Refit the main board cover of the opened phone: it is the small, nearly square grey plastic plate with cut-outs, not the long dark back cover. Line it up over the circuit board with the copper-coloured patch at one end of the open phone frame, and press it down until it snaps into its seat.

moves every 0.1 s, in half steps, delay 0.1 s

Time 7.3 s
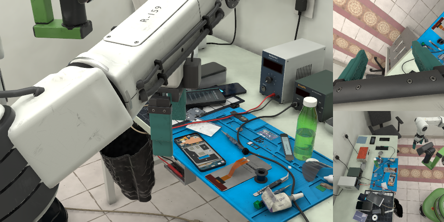C529 R498586391500600500522500598094e460550321

hold
R501504510500502500500e504488505
R504514528500504500500e509470512
R505520542500506500500e522468521
R507524548500506500500
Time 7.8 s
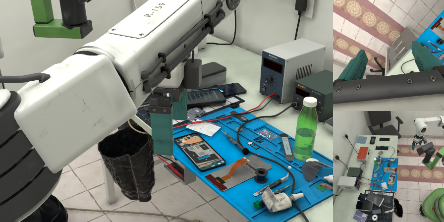C529 R498588395500600500524500597094e461547322

R506528554500506500500
R508530560502508499500
R509532564500510500500
R508534568500510500500
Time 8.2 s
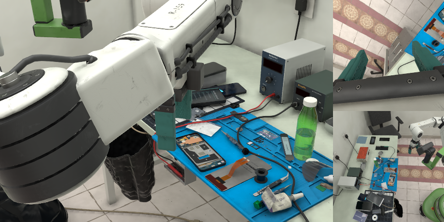C529 R500594407500600500529500596094e470545329

R510536574502510499500
R510536576502510499500
R511538580500510500500
R512540582499510498500
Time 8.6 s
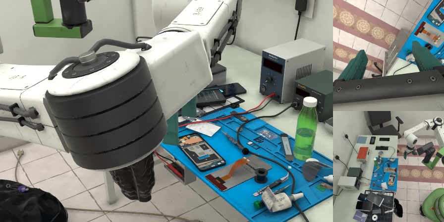C529 R502602423499600500536500593094e484546340

R510542582500512500500
R510542582502512499500
R510542582502512499500
R511540584501512498500
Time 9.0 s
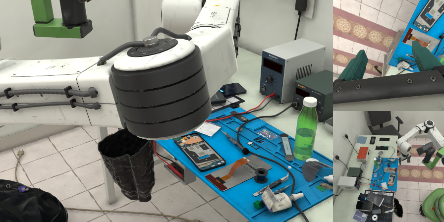C529 R505612440500600500544500590094e496549356

R511540584500510500500
R510540582500510500500
R509540580502512499500
R509538578501510498500
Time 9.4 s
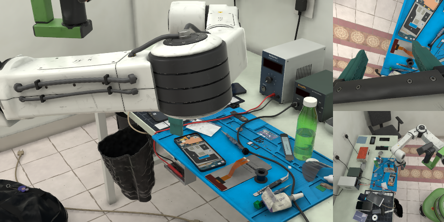C529 R507621458499600500552501586094e505553374

R510538576500510500500
R510536574500510500500
R511534570501510498500
R510532568501508498500
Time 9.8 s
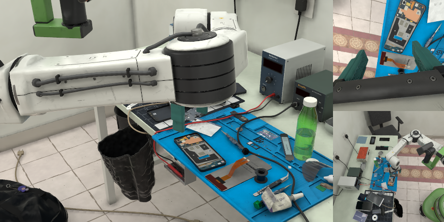C529 R509629475499600499558501581094e509559391

R511530561502508499500
R509528556502508499500
R507524550500508500500
R506522544500506500500
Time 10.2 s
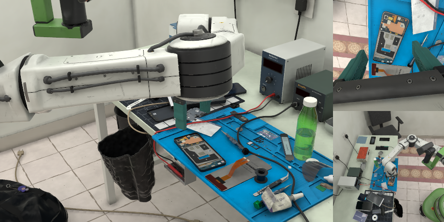C529 R512635488500600500563500577094e510564405

R504516530
hold
R501500502
hold
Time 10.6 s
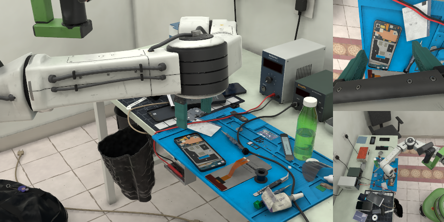C529 R512638493500600500565500576094e510566412

hold
R499500513
R500502529
R502504545
R503506555
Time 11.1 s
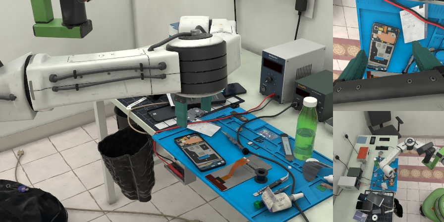C529 R513639496500600500565500576094e509567414

R503508563
R504508567
R504508569
R505508571
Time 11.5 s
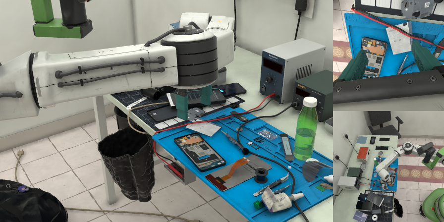C529 R513640509499600500565501576094e506569428

R504506569
R503506565
R503506557
R502506547
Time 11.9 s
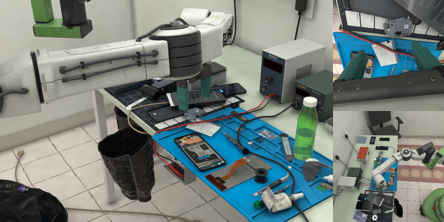C529 R514642524499600500565501576094e500572443

R500502531
R500500515
R501500502
hold
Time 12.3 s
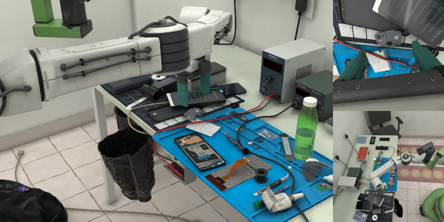C529 R515643531500600500565500576094e496573451

R500500500500502500483
R500502500
R500506500502500501500
R500510500504500501500
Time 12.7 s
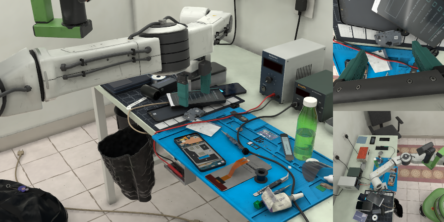C529 R515643531500600500566500576090e496573451

R498512501507500502500
R498512501507500504500
R500514500507500504500
R498516501507500504500
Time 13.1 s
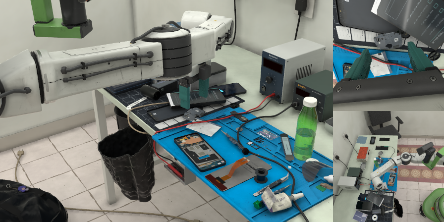C529 R515646531498600504565498576077e497575449

R498516501507502504500
R498514501507502504500
R498516501507500504500e505522488
R498516501507500502500
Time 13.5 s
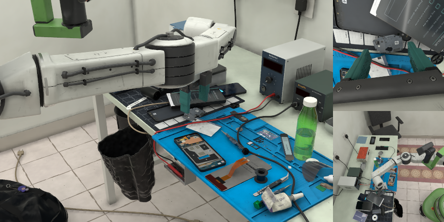C529 R514649531495599510566496575077e498578446

R498514501505500503500
R498512501505500503500
R500512500505500503500
R500506500
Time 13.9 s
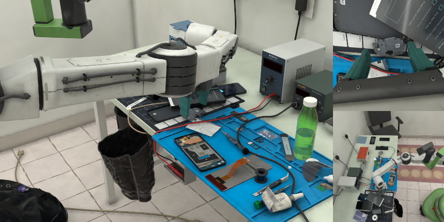C529 R514653531492599514566495575077e499582444

hold
hold
R500500500
R500502500
R498504501
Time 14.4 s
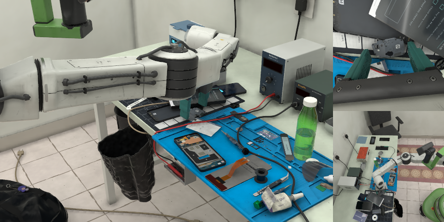C529 R514653531492599515566494575077e499583443

R498506501
R500508500
R501508502
R499508502
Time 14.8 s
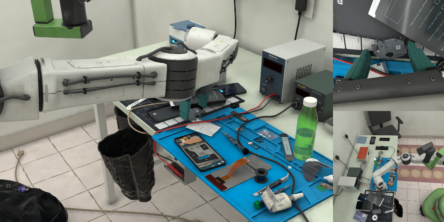C529 R514655531492599515566494575077e499584443

R498508501
R500506500
R500506500
R501504502
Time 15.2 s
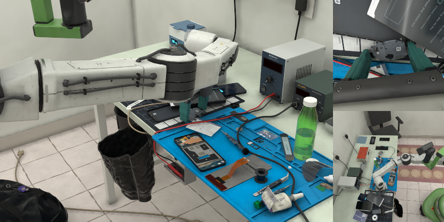C529 R514657531492599515566494575077e498584444

hold
hold
R500504500
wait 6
R500502500501500502497
hold
hold
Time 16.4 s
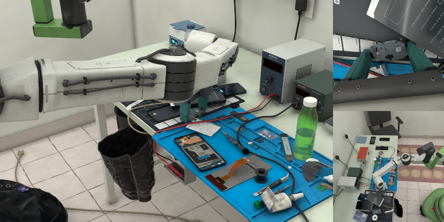C529 R514657532491598515566494575077e498585444

R500502500500500500496
hold
R498502499500500500497
hold
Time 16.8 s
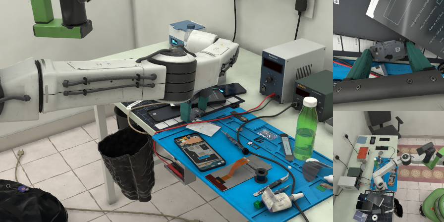C529 R514657532491598516566494575073e498585444

R498502499500500500497
hold
R500502500
hold
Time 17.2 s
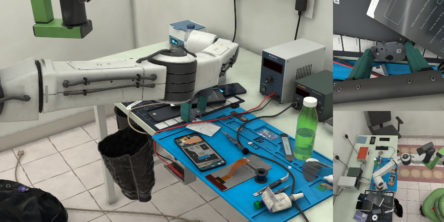C529 R514657532491598516566494575068e498585444

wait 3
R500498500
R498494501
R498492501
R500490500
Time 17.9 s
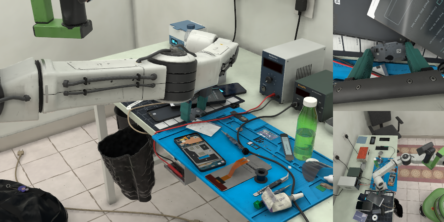C529 R514656532491598516566494575068e498585444

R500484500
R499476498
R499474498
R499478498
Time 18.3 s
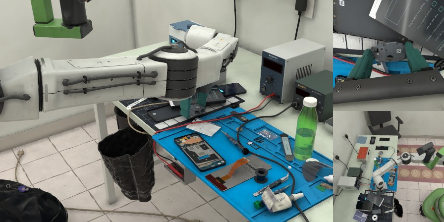C529 R514652531491598516566494575068e499583443

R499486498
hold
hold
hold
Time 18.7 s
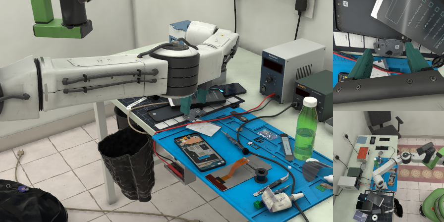C529 R514650531491598516566494575068e500581442

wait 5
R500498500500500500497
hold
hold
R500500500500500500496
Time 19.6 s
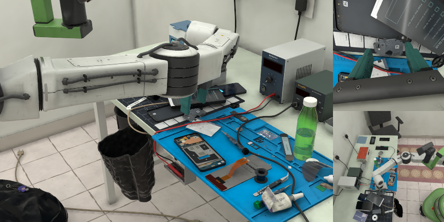C529 R514650531491598516566494575067e500581442

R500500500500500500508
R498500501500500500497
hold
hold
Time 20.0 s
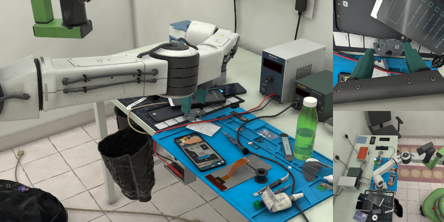C529 R514650531491598516566494575063e500581443

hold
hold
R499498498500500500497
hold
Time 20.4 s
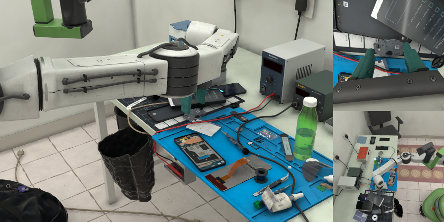C529 R513650531491598516566494575060e500581443

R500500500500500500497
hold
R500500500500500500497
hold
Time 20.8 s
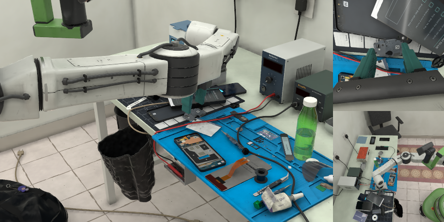C529 R513650531491598516566494575054e500581442

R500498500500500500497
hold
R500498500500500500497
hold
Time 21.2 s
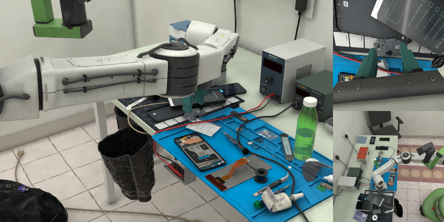C529 R514650531491598516566494575048e500581443

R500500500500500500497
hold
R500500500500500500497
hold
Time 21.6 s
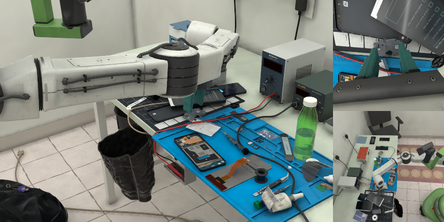C529 R514650531491598516566494575042e500581443

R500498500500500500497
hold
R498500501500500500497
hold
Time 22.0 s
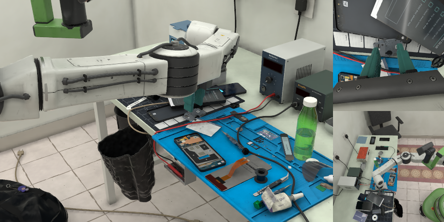C529 R514650531491598516566494575036e500581443

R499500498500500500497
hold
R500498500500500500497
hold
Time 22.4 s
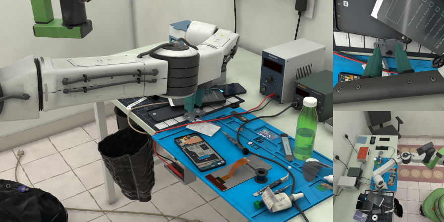C529 R514650531491598516566494575030e500581442

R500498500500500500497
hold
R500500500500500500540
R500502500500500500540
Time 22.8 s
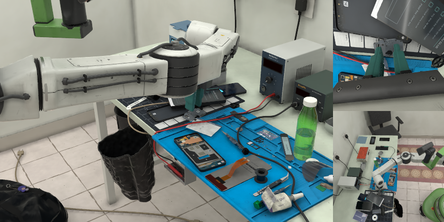C529 R514650531491598516566494575024e500581443

R500504500500502500540
R500506500500502500540
R500508500500500500540
R500508500500500500539
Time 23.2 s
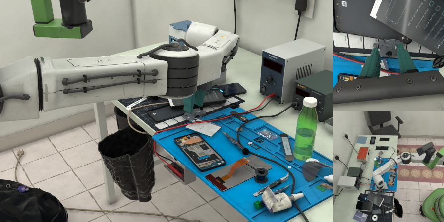C529 R514651531491598516567494574043e500582443

R500508500
R500508500
R499508498500502500500
R499508498
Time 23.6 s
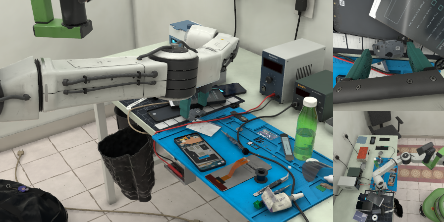C529 R514653531491598516567494574077e499583443

R502506499
R502506499
R500504500
hold
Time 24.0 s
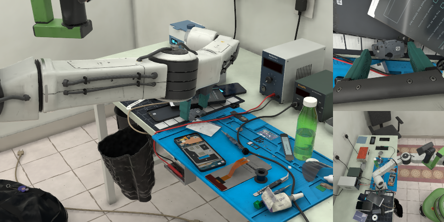C529 R514655531491598516568494574077e499584443

hold
R498502501
R498504501
R498506501
R500506500
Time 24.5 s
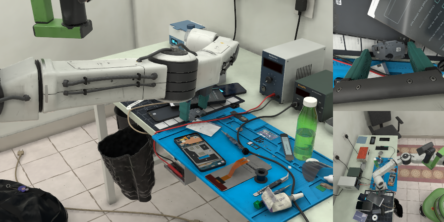C529 R514655531491598516568494574077e499584443

R498506501
R498504501
R498504501
hold
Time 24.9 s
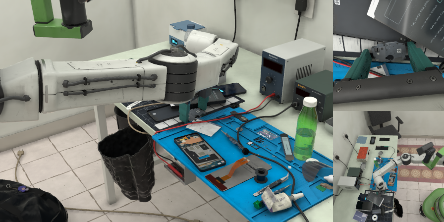C529 R513657531491598516568494574077e499585443

hold
R498502501500500500489
hold
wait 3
R500502500
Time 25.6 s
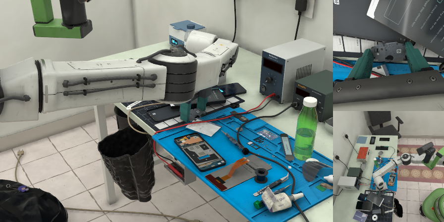C529 R513657531491598516568494573068e499585443

hold
hold
hold
hold
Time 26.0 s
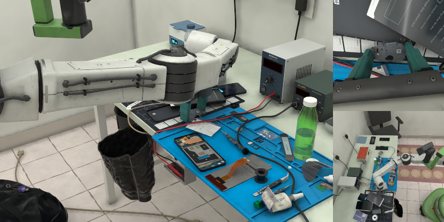C529 R513657531491598516568494574068e499585443

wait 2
R500500500
R500498500
R500496500
R498494501
R498492501
R501492502
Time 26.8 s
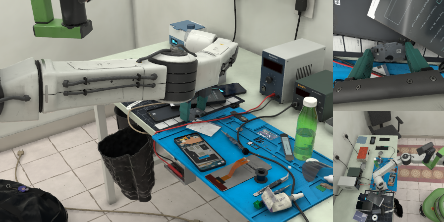C529 R513656531491598516568494574068e499585443

R501494502
R500494500
hold
hold
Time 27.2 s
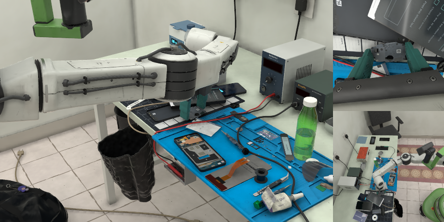C529 R513655532491598516568494574068e499584443

hold
R498496501
R498492499
R499488498
R501486496
